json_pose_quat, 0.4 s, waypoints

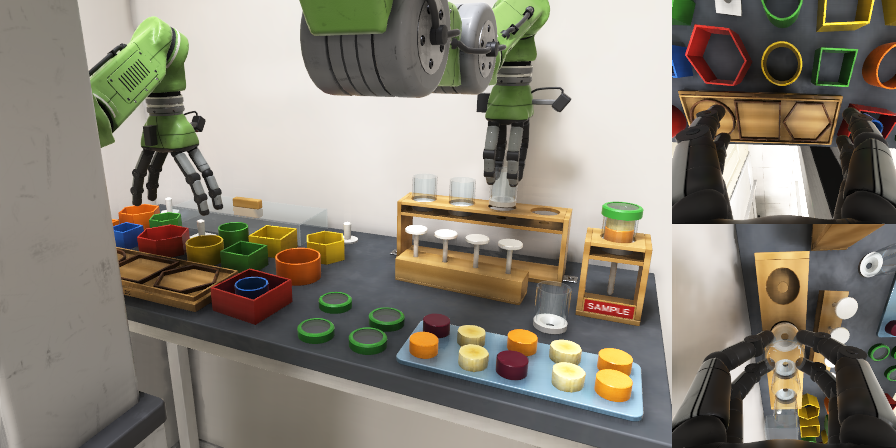R 637 -246 173, 0 0 -100, -100 1 0, 24, tips 19 -18 147, 18 21 146, -18 21 146, -18 -19 146. L 394 263 138, 0 0 -100, 0 -100 0, 126, tips 18 74 147, 18 -74 147, -18 -74 147, -18 74 147. Base. Camera -295 -391 387, 85 43 -31, 44 -90 -2
{"right": {"position": [0.637, -0.246, 0.173], "rotation": [0.000, 0.703, -0.711, -0.001], "gripper": 0.024, "thumb": [0.019, -0.018, 0.147], "index": [0.018, 0.021, 0.146], "middle": [-0.018, 0.021, 0.146], "ring": [-0.018, -0.019, 0.146]}, "left": {"position": [0.394, 0.263, 0.138], "rotation": [0.000, -1.000, 0.000, 0.001], "gripper": 0.126, "thumb": [0.018, 0.074, 0.147], "index": [0.018, -0.074, 0.147], "middle": [-0.018, -0.074, 0.147], "ring": [-0.018, 0.074, 0.147]}, "base": [0.000, 0.000, 0.000]}

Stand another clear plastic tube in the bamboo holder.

{"right": {"position": [0.637, -0.246, 0.169], "rotation": [-0.003, 0.705, -0.709, 0.003], "gripper": 0.009, "thumb": [0.018, -0.007, 0.143], "index": [0.018, 0.005, 0.141], "middle": [-0.018, 0.005, 0.141], "ring": [-0.018, -0.004, 0.141]}, "left": {"position": [0.393, 0.263, 0.138]}}
